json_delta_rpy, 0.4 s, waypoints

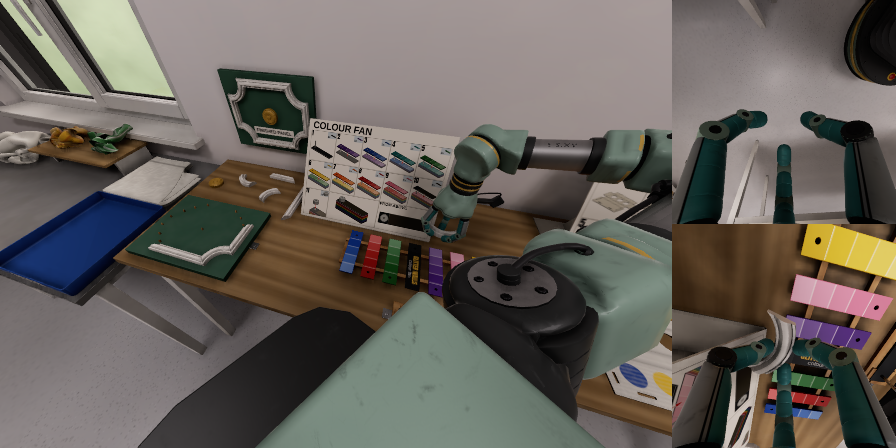R 213 -515 86, 0 0 -100, -28 96 0, 25, tips 0 -21 147, 17 10 146, -18 11 146. L 524 481 72, 0 0 -100, -54 -84 0, 45, tips 0 30 147, 26 -15 146, -26 -15 146. Base. Head -39 47. Camera 85 -50 541, 53 -43 -73, -63 -78 0

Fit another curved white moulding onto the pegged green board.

{"right": {"position": {"x": 24.8, "y": 14.4, "z": -0.6}, "rotation": {"roll": 0.1, "pitch": 0.2, "yaw": 0.1}, "grip": 0.07, "thumb": {"thumb_x": 0.0, "thumb_y": 6.7, "thumb_z": -2.9}, "index": {"index_x": -1.2, "index_y": -3.7, "index_z": -1.0}, "middle": {"middle_x": 2.2, "middle_y": -4.7, "middle_z": -1.7}}, "left": {"position": {"x": 0.0, "y": -0.5, "z": 0.6}, "rotation": {"roll": -0.1, "pitch": 0.0, "yaw": 0.0}, "grip": 0.32, "thumb": {"thumb_x": 0.0, "thumb_y": 0.6, "thumb_z": -0.3}, "index": {"index_x": 0.0, "index_y": 0.1, "index_z": 0.1}, "middle": {"middle_x": -0.3, "middle_y": -0.8, "middle_z": 0.7}}, "base": {"forward": 0.1, "left": -0.1, "turn_left": 0.0}}
